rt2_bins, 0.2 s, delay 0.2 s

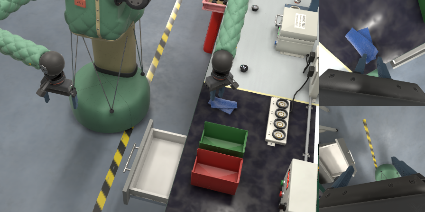R 810 156 929, 0 0 -100, 0 -100 0, 110. L 495 729 813, 0 0 -100, 67 -75 0, 31. Camera 1787 811 2172, -64 -17 -75, -27 96 1

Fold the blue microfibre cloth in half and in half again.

0 128 128 128 128 128 128 0 128 131 130 128 128 101 184
